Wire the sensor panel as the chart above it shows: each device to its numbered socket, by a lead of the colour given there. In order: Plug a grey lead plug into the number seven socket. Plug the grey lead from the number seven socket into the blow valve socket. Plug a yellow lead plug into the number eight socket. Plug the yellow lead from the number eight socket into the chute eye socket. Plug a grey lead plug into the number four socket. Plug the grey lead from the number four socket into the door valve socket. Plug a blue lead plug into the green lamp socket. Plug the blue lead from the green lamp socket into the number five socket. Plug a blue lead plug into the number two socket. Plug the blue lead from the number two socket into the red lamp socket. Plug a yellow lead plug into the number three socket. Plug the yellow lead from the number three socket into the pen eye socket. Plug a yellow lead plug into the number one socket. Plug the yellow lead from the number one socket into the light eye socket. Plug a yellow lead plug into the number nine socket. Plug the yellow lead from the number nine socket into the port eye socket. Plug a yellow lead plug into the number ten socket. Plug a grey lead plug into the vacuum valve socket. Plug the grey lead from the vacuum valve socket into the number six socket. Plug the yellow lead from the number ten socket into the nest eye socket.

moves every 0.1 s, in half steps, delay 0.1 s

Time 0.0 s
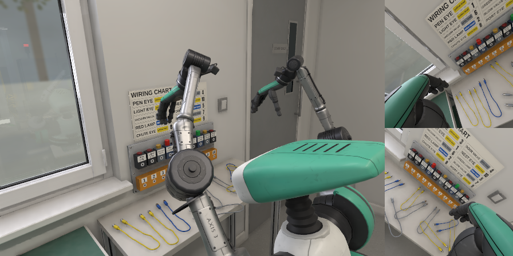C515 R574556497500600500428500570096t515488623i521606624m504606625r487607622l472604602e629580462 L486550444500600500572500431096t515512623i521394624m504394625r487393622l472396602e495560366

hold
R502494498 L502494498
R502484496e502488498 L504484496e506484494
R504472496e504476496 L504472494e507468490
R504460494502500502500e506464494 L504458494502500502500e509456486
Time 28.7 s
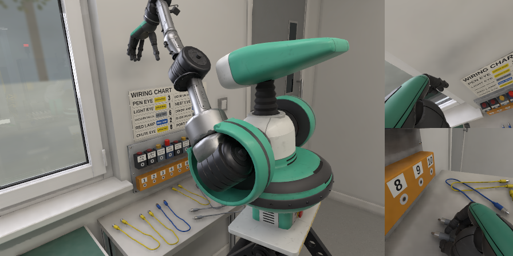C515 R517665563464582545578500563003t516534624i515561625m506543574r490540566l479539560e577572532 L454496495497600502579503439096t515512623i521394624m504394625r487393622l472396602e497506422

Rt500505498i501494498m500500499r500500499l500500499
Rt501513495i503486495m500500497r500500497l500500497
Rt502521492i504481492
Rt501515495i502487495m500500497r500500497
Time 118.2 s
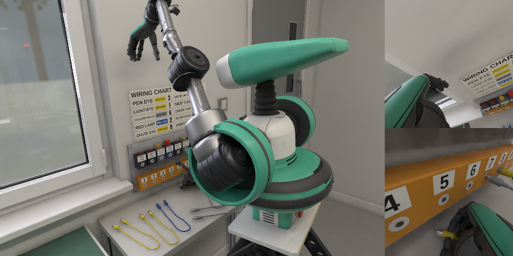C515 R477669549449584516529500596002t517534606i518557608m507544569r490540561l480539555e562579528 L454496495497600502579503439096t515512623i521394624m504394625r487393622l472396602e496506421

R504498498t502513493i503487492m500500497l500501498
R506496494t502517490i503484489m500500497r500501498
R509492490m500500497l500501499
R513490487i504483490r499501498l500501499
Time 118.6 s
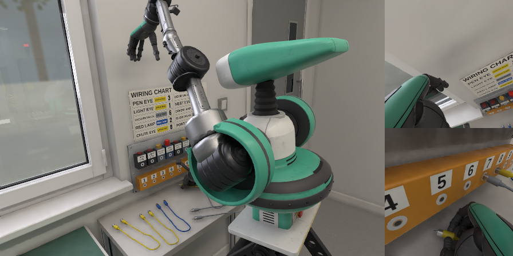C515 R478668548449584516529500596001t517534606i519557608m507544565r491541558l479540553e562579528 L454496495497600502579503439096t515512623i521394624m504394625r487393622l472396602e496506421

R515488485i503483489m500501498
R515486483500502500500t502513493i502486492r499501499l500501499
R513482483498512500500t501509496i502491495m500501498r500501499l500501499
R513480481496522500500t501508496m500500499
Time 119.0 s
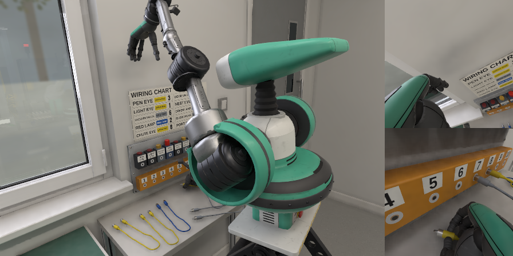C515 R481666545449584516531500595002t517534606i519557608m507545563r490542557l479541552e565578529 L454496495497600502579503439096t515512623i521394624m504394625r487393622l472396602e496506421

R511478481496526500500t501509496r500501499
R511478481496526500500t502511495i502489494
R509476480496526500500t502512494i502487493m500500501
R509476480496526498500t502514492i501486491
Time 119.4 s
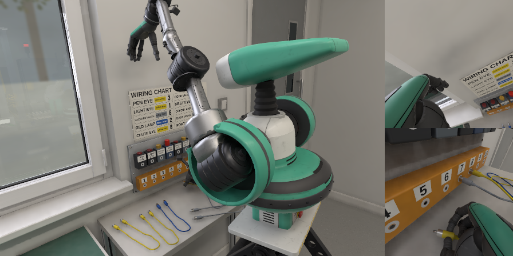C515 R484661541453585523548503588002t517534607i521557609m507545562r490543556l478542551e564578529 L454496495497600502579503439096t515512623i521394624m504394625r487393622l472396602e496506421

R507474484498526498500t503516491i501484490
R505474488498526500500t503517490i502483489
R503472490496528500500
R502472492496526500500
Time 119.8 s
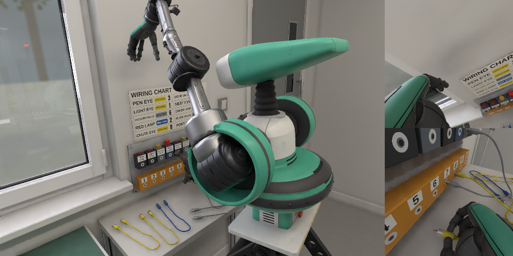C515 R486656538458586530564505576002t517534606i519556609m507545563r490543556l478542551e561578528 L454496495497600502579503439096t515512623i521394624m504394625r487393622l472396602e496506421

R500470496498518500500
R498466500498510500500
R498464502
R498462502
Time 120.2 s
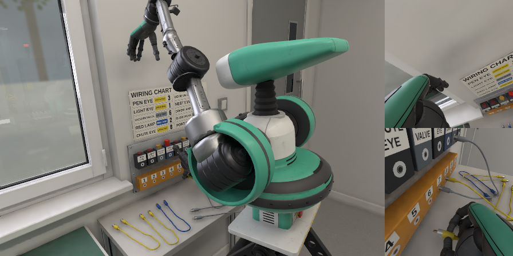C515 R486649538462586533573506568002t517534606i519556609m507545563r490543556l478542551e559576528 L454496495497600502579503439096t515512623i521394624m504394625r487393622l472396602e496506421

R498462502500500502500
R496460504
R496458504498500502500
R494456502
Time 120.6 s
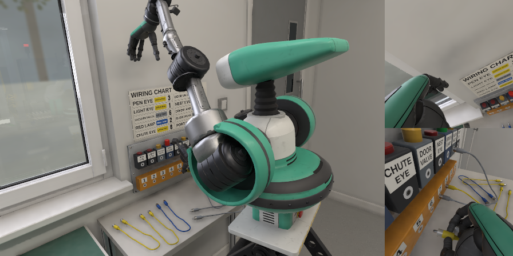C515 R485640538461586533573507568002t517534606i519556609m507545563r490543556l478542551e560573529 L454496495497600502579503439096t515512623i521394624m504394625r487393622l472396602e496506421

R496456504
R498456504
R498456504
R500456502498502502500
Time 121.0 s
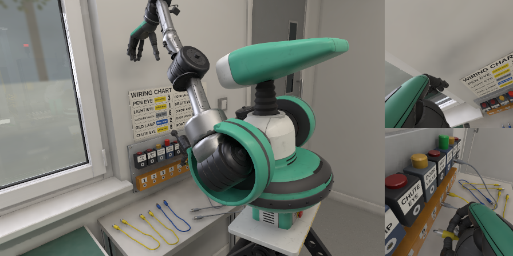C515 R485631539461586532573508568002t517534606i519556609m507545563r490543556l478542551e562569530 L454496495497600502579503439096t515512623i521394624m504394625r487393622l472396602e496506421

R500454502
R500454500498500502500
R500460500
R500470500498500502500
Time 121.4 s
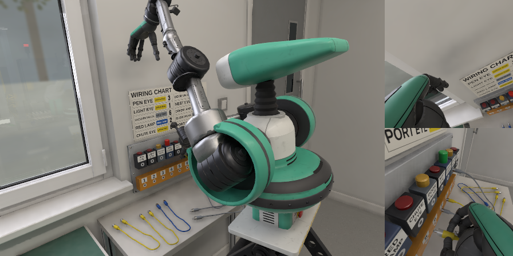C515 R484621539460586531573510568002t517534606i519556609m507545563r490543556l478542551e563565531 L454496495497600502579503439096t515512623i521394624m504394625r487393622l472396602e496506421

R496484504
R492496508
R489504509
R491506510
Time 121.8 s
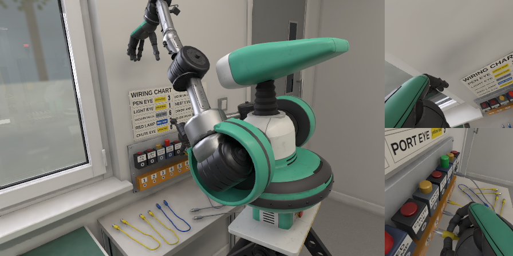C515 R483619540459586530573511567002t517534606i519556609m507545563r490543556l478542551e564564531 L454496495497600502579503439096t515512623i521394624m504394625r487393622l472396602e496506421

R496504506
hold
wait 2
R500500500
hold
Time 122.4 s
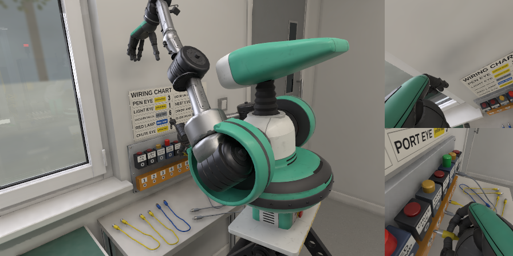C515 R482619541459586530573511567002t517534606i519556609m507545563r490543556l478542551e563564531 L454496495497600502579503439096t515512623i521394624m504394625r487393622l472396602e496506421

R498500502498500498500
R498500502498502498500
R500498504498502498500
R500500504498502498500
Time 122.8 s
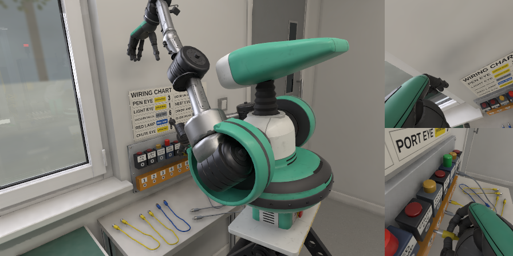C515 R482620542460587530574511567002t517534606i519556609m507545563r490543556l478542551e562564531 L454496495497600502579503439096t515512623i521394624m504394625r487393622l472396602e496506421

R498500504496504498500
R498500502496504498500
R498498504496502498500
R496498504498502496500
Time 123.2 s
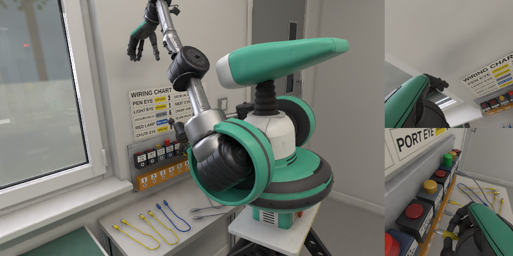C515 R482620543462588529575511565002t517534606i519556609m507545563r490543556l478542551e561564531 L454496495497600502579503439096t515512623i521394624m504394625r487393622l472396602e496506421

R496498504498502498500
R498500502498502498500
R498500504
R496500504
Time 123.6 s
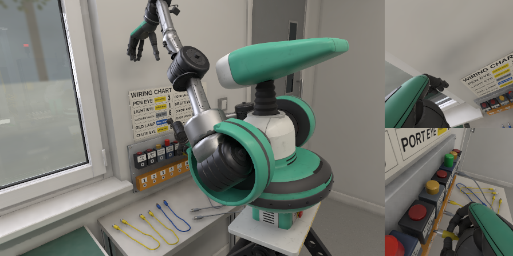C515 R481620543465589528576510564002t517534606i519556609m507545563r490543556l478542551e560564530 L454496495497600502579503439096t515512623i521394624m504394625r487393622l472396602e496506421

R496498504
R496498502t504518490i503484489
R496498502
R496500502
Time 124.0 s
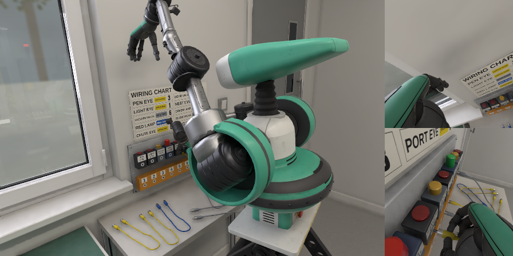C515 R480620544465589528576510564002t518534606i519556608m507545563r490543556l478542551e559564530 L454496495497600502579503439096t515512623i521394624m504394625r487393622l472396602e496506421

R498500504
hold
R500500500
R500500500
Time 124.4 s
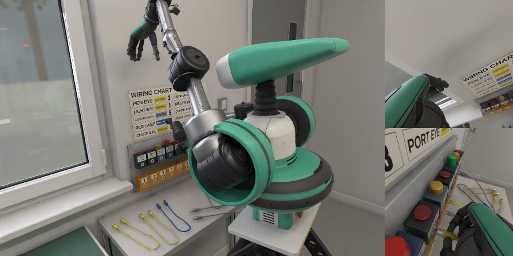C515 R480620544465589528576510564002t518534607i518556608m507545563r490543556l478542551e559564530 L454496495497600502579503439096t515512623i521394624m504394625r487393622l472396602e496506421

hold
hold
hold
hold
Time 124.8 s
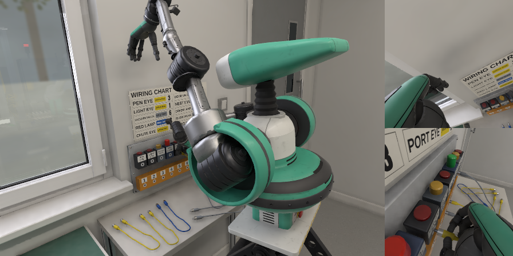C515 R480620544465589528576510564002t518534607i518556608m507545563r490543556l478542551e559564530 L454496495497600502579503439096t515512623i521394624m504394625r487393622l472396602e496506421

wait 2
R502498502t504522487i505481486
R500498504t504523486i505480485
Rt504523485
R498500504
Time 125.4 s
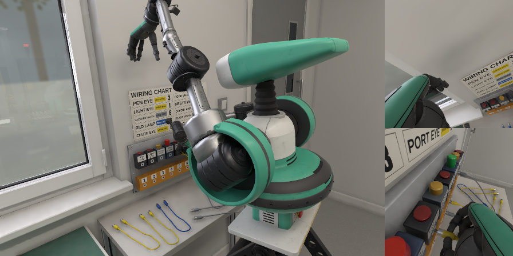C515 R480620545465589528576510564002t518534607i518556608m507545563r490543556l478542551e559564530 L454496495497600502579503439096t515512623i521394624m504394625r487393622l472396602e496506421

R498500506
R496500506
R496500506
R496500508
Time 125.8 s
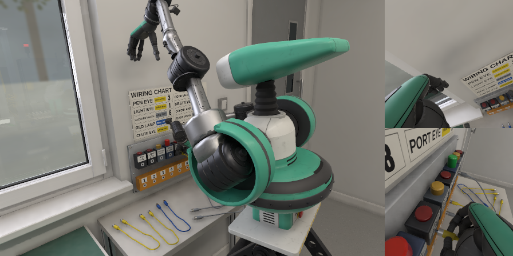C515 R479620545465589528576510564001t518534606i518556608m507545563r490543556l478542551e558564530 L455496495497600502579503439096t515512623i521394624m504394625r487393622l472396602e496506421

R496500508
R496498508
R496498508
R495500510
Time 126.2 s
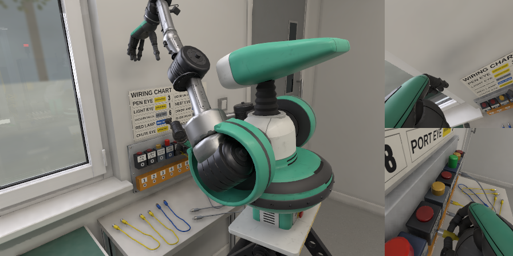C515 R479620545465589528576510564001t517534606i518556608m507545563r490543556l478542551e558564529 L455496495497600502579503439096t515512623i521394624m504394625r487393622l472396602e496506421

R495500510
R493500510
hold
R493500512
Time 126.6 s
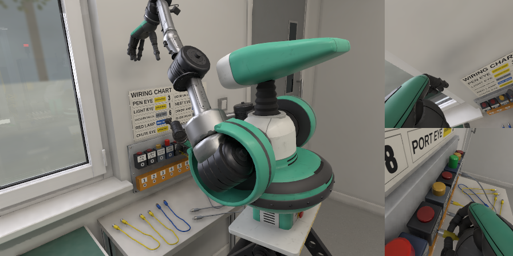C515 R479620545465589528576510564001t517535606i518556608m507545563r490543556l478542551e558564529 L455495495497600502579503439096t515512623i521394624m504394625r487393622l472396602e496506421

R491500512
R491500512
R493500510
R493500510
